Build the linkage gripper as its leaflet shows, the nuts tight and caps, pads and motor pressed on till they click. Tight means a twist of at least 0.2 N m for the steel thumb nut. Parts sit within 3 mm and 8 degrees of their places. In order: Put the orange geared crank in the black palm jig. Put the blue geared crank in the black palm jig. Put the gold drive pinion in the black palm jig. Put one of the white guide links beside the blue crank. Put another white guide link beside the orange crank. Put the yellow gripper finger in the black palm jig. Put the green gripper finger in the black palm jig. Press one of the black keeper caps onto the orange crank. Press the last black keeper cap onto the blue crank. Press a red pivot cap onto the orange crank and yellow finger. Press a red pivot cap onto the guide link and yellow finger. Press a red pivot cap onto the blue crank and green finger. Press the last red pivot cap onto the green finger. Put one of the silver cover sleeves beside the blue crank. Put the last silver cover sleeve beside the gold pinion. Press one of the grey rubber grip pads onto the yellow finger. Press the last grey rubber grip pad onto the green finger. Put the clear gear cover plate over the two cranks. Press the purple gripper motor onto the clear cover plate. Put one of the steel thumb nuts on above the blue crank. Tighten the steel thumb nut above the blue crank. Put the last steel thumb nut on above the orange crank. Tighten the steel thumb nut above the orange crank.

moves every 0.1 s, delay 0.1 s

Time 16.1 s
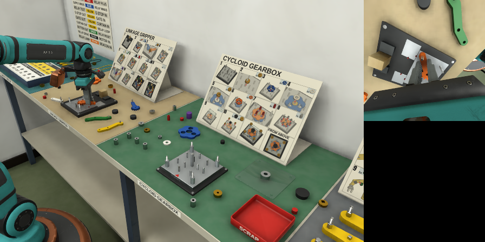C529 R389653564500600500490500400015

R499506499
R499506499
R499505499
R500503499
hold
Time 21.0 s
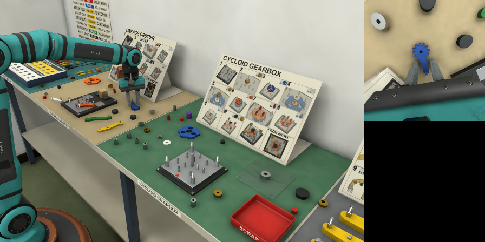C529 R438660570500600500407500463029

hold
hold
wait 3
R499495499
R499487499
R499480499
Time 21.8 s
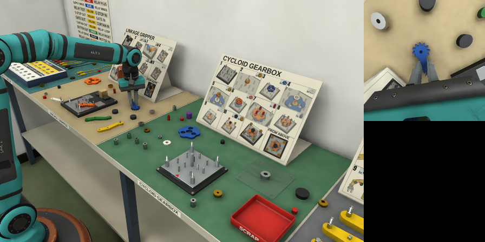C529 R438659570500600500407500463015

R499475499
R499477499
R500482500
R499488500
hold
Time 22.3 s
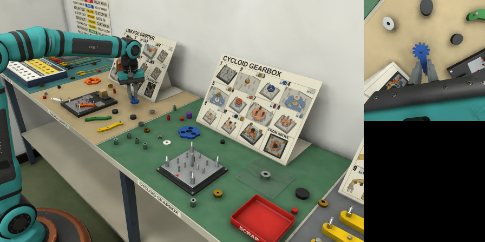C529 R438651570500600500407500463015

hold
hold
hold
R496491500
R491483500501501499500
R476476502501503499500
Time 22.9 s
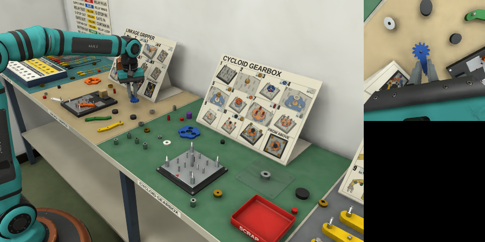C529 R437648571500600500407500463015

R459476504500506500500
R441481507500508500500
R429488509500510500500
R422494509500511500500
R421498509500511501500
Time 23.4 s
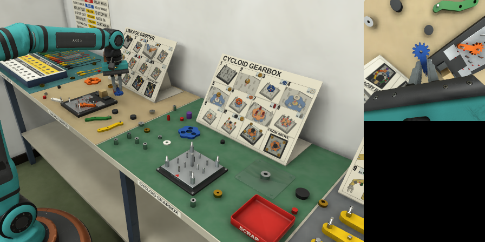C529 R415642574501600500403501474015

R424499509501510501500
R429500508501510501500
R436500507501509501500
R442502506500508501500
R451505506500507501500
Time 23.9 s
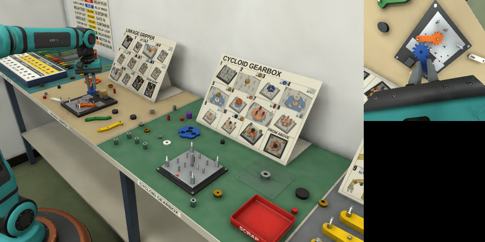C529 R386642578501600500401501488015

R459509505500506501500
R470512503
R481515501
R490514500500501500500
R496511500
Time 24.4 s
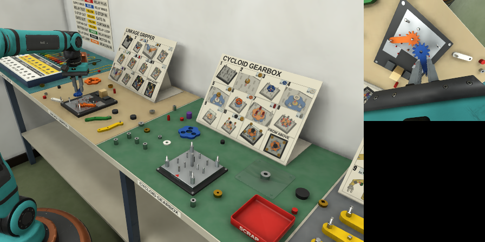C529 R374647579500600500400500493015

R499507500
R500505499
R500504499
hold
hold
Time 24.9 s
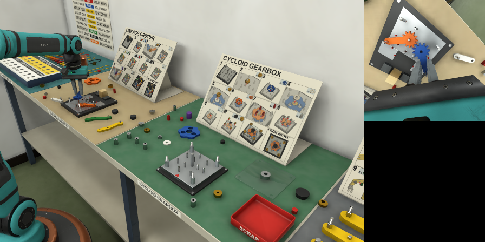C529 R374650580500600500400500494015

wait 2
R500500499
R500502499
R500504499
R500505499
R500505499
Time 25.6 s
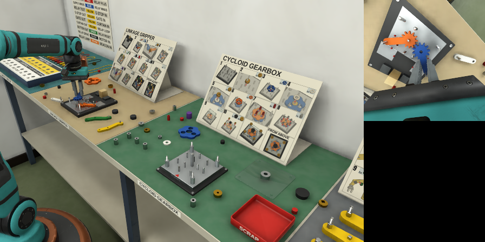C529 R374651580500600500400500494015

R500505499
R500505499
R500505499
R500506499
R500506499
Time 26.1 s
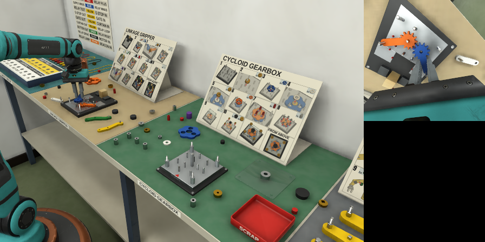C529 R374654579500600500400500494015

R500506499501500500500
R500505499
R500504499
hold
hold
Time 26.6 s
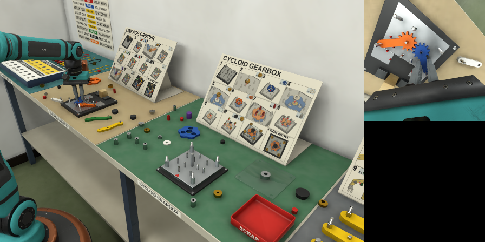C529 R374656579500600500400500494015

R500499499
hold
hold
hold
R500499499500500500514
R500499499500500500505
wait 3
R500495499
R499489500
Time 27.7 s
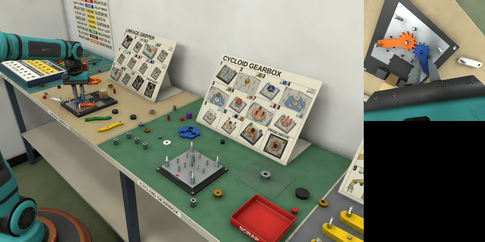C529 R374656579500600500400500494020

R499481500
R499474500
R496472507500499500500
R492472517500498500500
R484478535500497500500
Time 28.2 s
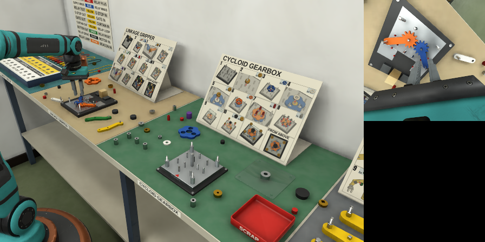C529 R373648581500600500400500493020

R477484551500495500500
R472491563500494500500
R469496568500494500500
R468498570500494500500
R468499571500493500500
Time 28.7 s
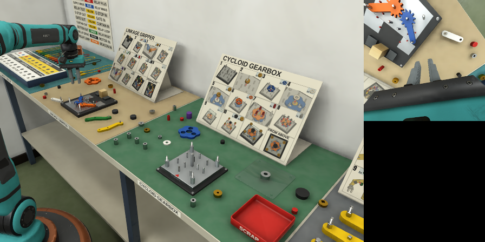C529 R364643603501600500401501486020

R468499571501493501500
R469500570501493501500
R470499565501494501500
R472499561500494500500
R475500555501495500500
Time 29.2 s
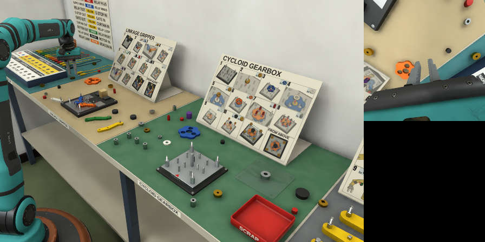C529 R351643632500600500403500477020

R478501550501495500500
R482503542501496501500
R484505536500497501500
R489509527500498500500
R492512518500498500500
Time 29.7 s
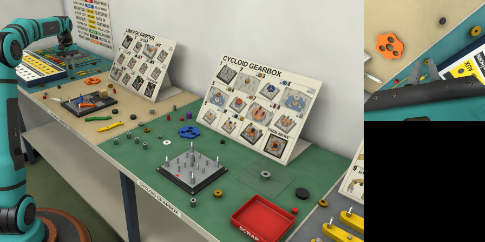C529 R343644652500600500404500471020

R495513509
R498510503
R500507500
R501504499
hold
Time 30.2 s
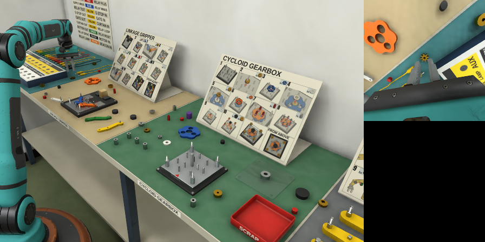C529 R341649656500600500405500469020

R500500499
hold
hold
R500499499501501500520
R501499499501503500500
R500498499500505500500
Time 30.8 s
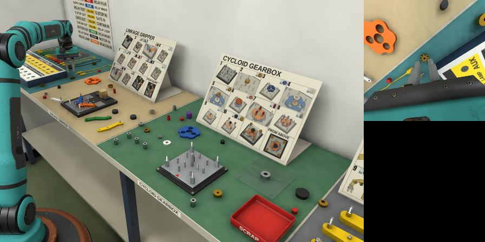C529 R341650656500600500405500470038

R500498499500508500500
R500498499500511500500
R500499499500514500500
R500498499500517500500
R500500500500520500500
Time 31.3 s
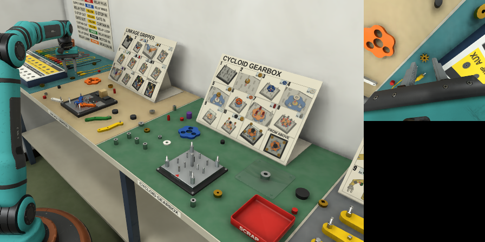C529 R341650656500600500401500484040

R500505500501519500500
R500512500501517500500
R500519499
R500522499500505500500
R500520499
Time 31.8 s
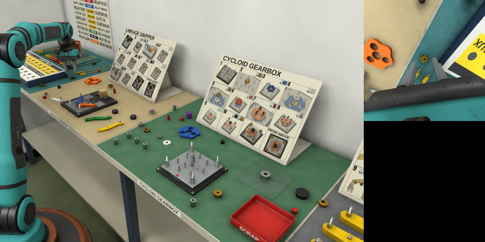C529 R341654656500600500400500507040

R500516499
R501509499
R501504499
hold
hold
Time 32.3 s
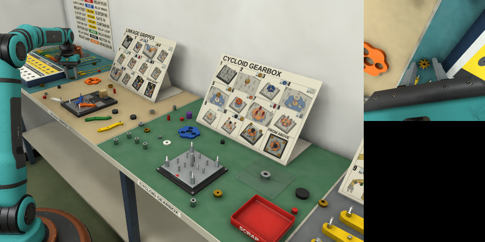C529 R341660656500600500400500507040

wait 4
R501498498
hold
hold
R500498499500500500460
hold
hold
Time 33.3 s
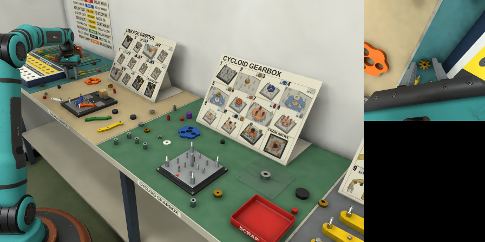C529 R341660656500600500400500507028

hold
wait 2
R501494499
R501487499
R501480498
R500475498
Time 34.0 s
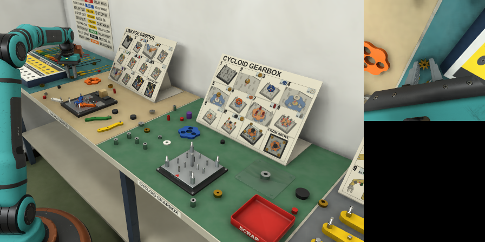C529 R341657656500600500400500507026

R500477498
R500481499
R500488499
hold
hold
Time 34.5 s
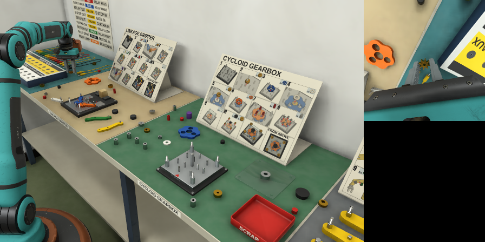C529 R341651656500600500400500507026

hold
R502489495500501500500
R504480489500503500500
R510474473500506500500
R517475455500510500500
R523482436500513500500
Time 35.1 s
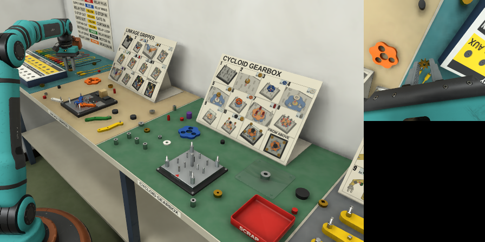C529 R343645651500600500401500511026

R527489425500516500500
R529495419500517500500
R530498418500517500500
R531498417500517500500
R530498417500518500500
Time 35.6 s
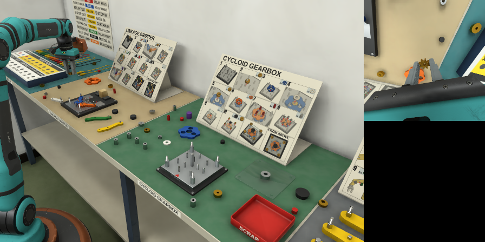C529 R354642621500600500406500533026

R530498417500518500500
R530499418500518499500
R529499421499517499500
R528499425499516499500
R525499432499514500500
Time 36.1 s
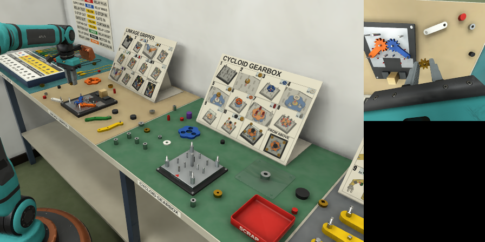C529 R366642587500600501417499556026

R522500439499513500500
R519501447499511500500
R516502455499509499500
R513505465500507499500
R509508475500505499500
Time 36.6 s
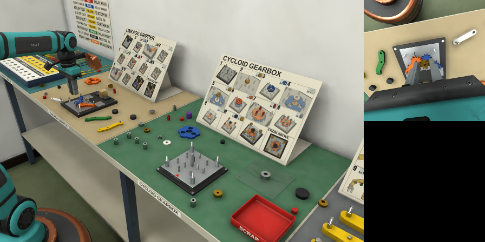C529 R374643564500600500428500569026

R505509485
R502509493
R501507497
R500505499
hold
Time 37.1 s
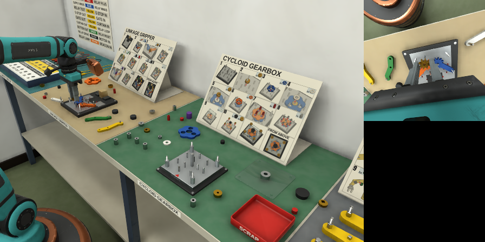C529 R376647559500600500430500572026

R499501500
hold
hold
R500499499
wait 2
R500500499
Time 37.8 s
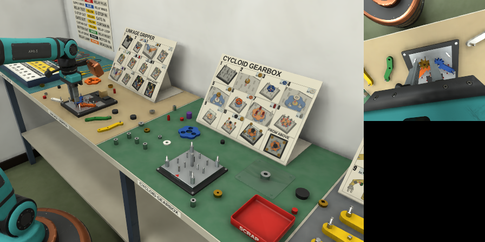C529 R376648559500600500430500572026

R499503499
R499505499
R499506499
R500505499
R500506499
R500506500
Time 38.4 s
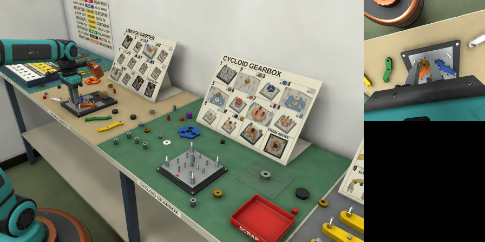C529 R375650559500600500430500572026

R500506500
R500507499
R500506499
R500506499
R500506499
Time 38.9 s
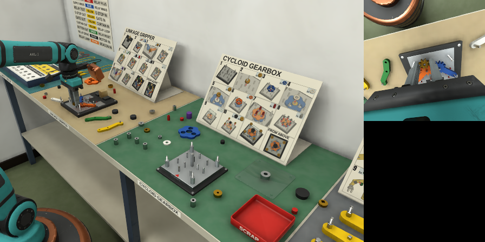C529 R375653560500600500430500572026

R500506499
R500506499
R500506499
R500506499
R500505499
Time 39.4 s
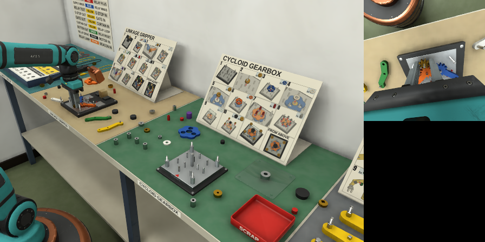C529 R375656560500600500430500572026

hold
hold
hold
R500500499500500500515
R500500499500500500505
hold
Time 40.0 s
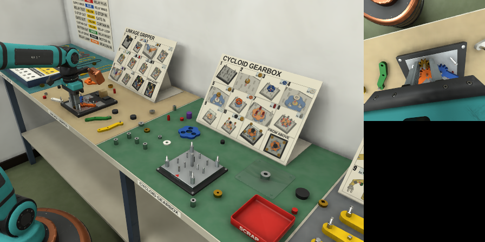C529 R375657560500600500430500572035

hold
R500495499
R500490499
R500482499
R500474499
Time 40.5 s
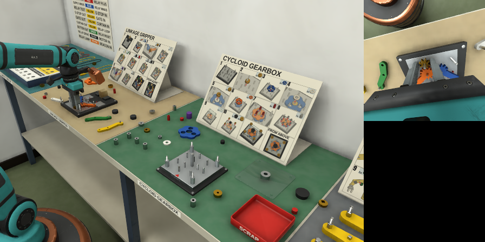C529 R375655559500600500430500572031

R496470502500504500500
R489470508500512500500
R479476515500522500500
R469483523500532500500
R461490529500538500500
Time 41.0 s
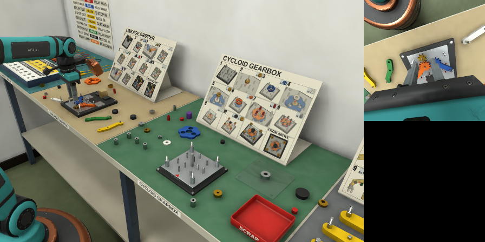C529 R372645563500600500442500582031

R458494532500542501500
R458497532500543501500
R460498530500541501500
R463500527500538500500
R466501524501534500500
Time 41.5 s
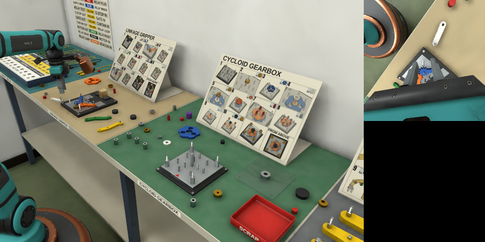C529 R355643576500600500497500600031

R470503521501530500500
R474505518500526501500
R480508515500520501500
R486511511500515501500
R491513506500509501500
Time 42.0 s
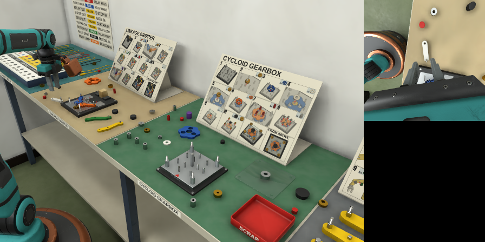C529 R344645584501600500536500593031

R495511502
R498509500
R500505499
R500503499
hold
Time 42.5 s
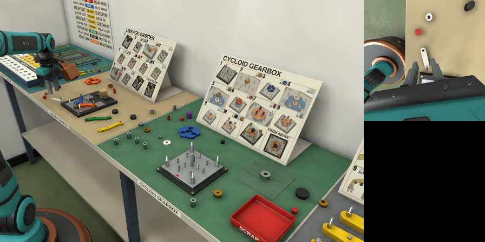C529 R342649586500600500541500591031

hold
hold
R500506500501500500503
R500513500501501500500
R500520500500501500497
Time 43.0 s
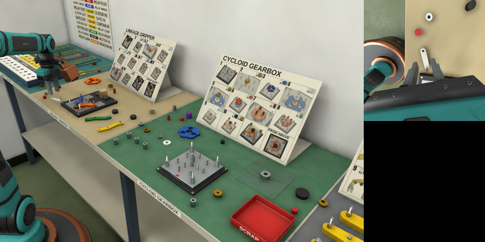C529 R342652586500600500541500591034

R500521500
R500519500
R500514499
R500508499
R501504499
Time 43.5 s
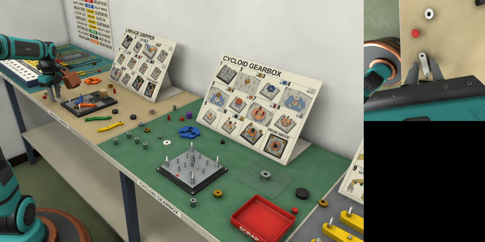C529 R342659586500600500542500591029

hold
hold
hold
R500499499500500499471
hold
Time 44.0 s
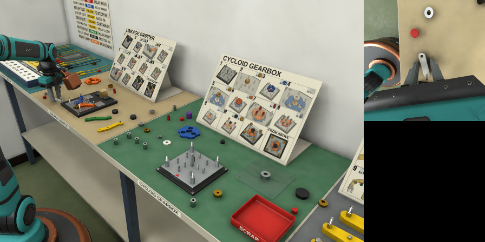C529 R343660586500600500542500591016

hold
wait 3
R500497498
R500491498
R500483499
R500477499
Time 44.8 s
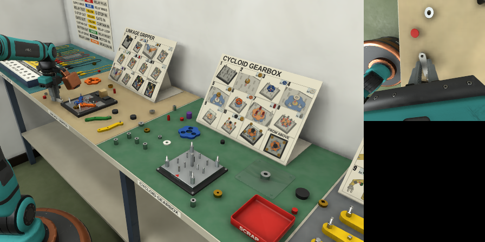C529 R343659586501600500542500591015

R500476500
R500480499
R500485499
R500491499
hold
